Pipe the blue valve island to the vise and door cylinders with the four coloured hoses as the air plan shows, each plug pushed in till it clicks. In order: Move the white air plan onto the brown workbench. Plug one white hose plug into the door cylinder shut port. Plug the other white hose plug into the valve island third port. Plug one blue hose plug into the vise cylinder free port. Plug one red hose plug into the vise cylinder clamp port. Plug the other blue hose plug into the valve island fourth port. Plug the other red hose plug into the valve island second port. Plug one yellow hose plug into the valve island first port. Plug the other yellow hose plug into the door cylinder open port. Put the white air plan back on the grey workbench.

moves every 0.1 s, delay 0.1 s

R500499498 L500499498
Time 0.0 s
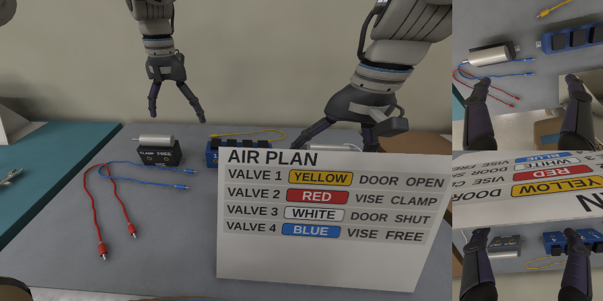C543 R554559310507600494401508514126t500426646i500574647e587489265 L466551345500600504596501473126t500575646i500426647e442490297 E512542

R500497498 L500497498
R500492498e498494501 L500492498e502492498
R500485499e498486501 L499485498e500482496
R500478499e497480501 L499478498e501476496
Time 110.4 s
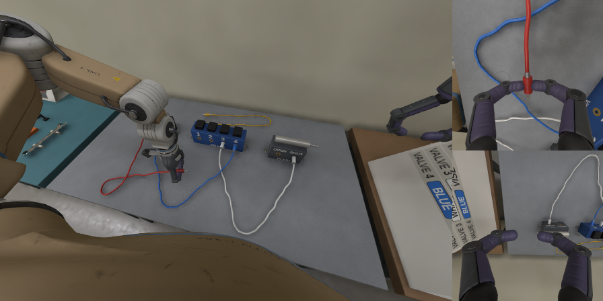C554 R594561303507600495402508519030t500476630i500523630e610486248 L463623323496600498486501599007t500513629i500489629e414529323 E514554

L519502533500461500500
L521505533500460500500
L523505530501460500500e525508506
L524504526501460500500e527508505
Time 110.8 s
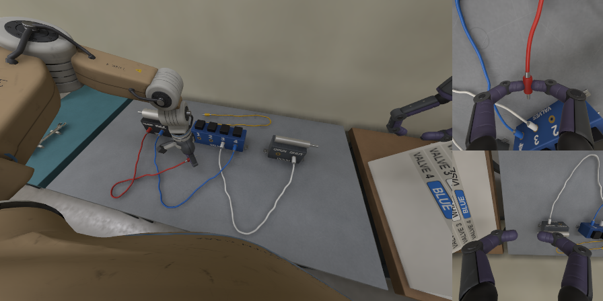C554 R594562303507600495402508519030t500476630i500523630e610486248 L472626337497600496433501575007t500513629i500489629e424533324 E514554

L527503524501460500500e531510504
L529505523501461500500e534513503
L522509520501472500500
L512513516501484499500
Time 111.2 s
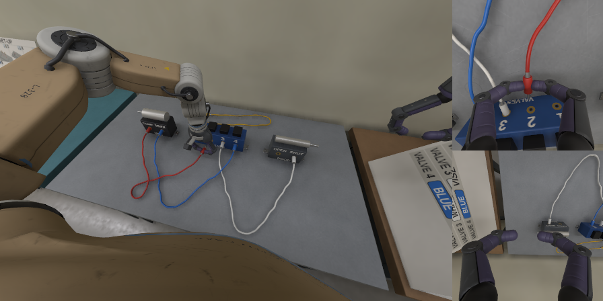C554 R594560303507600495402508519030t500476630i500523630e609485248 L480627347499600495407501538007t500513629i500489629e436536325 E514554

L505509510501493499500
L500503502501498500500
hold
hold
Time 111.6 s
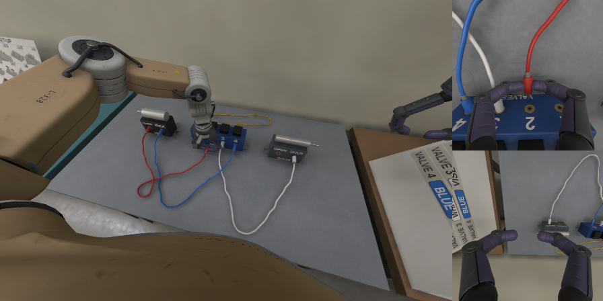C554 R594560303507600495402508519030t500476630i500523630e609485248 L482630349499600495405501531007t500513629i500489629e439539325 E514554

hold
hold
hold
hold
hold
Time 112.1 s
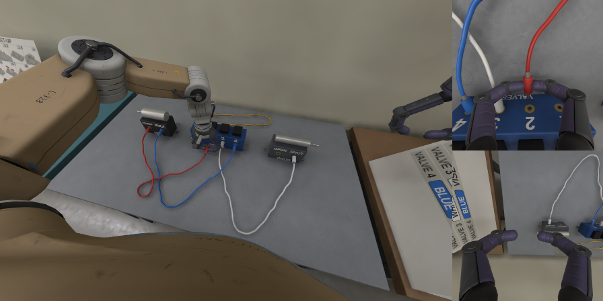C554 R594560303507600495402508519030t500476630i500523630e609485248 L482630349499600496405501531007t500513629i500489629e439539325 E514554

hold
hold
hold
hold
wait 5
